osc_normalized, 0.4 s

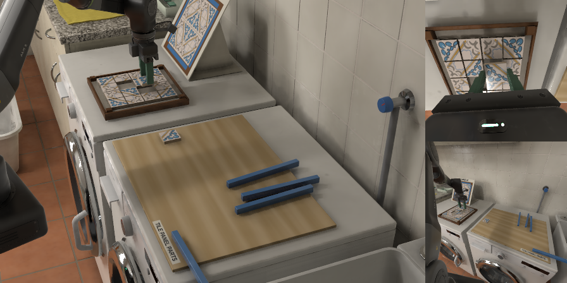R 667 244 73, 0 0 -100, -21 -98 0, 48. Base. Camera -176 -1273 928, 49 69 -54, 81 -59 -1

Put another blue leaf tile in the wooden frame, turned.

[-0.004, 0.043, -0.056, 0.003, -0.001, -0.057, 0.31, 0.000, 0.000, 0.000]
